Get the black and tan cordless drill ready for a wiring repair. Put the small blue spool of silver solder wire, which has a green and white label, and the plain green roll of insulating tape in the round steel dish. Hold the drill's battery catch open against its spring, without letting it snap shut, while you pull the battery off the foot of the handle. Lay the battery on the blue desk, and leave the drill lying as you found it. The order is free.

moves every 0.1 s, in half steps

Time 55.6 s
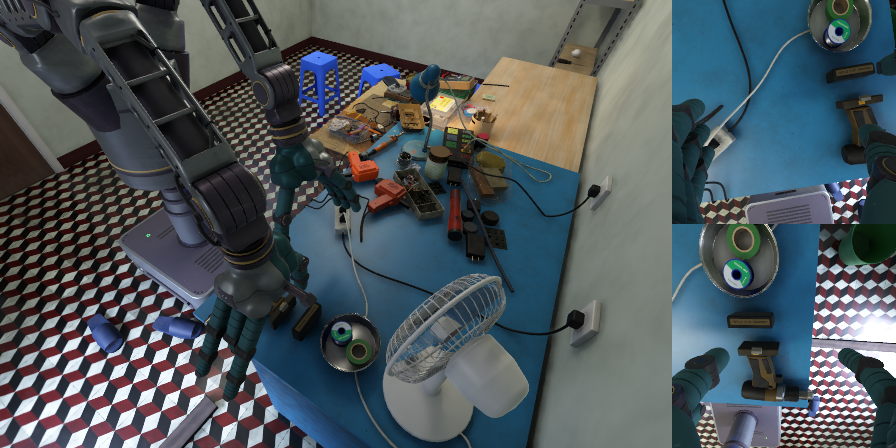C548 R473662331505600503447505416152t500409732i537664706m500589735r463664707e395533404 L492659396523595478432500427202t500619732i537383735m500383735r463383735e411501473

done
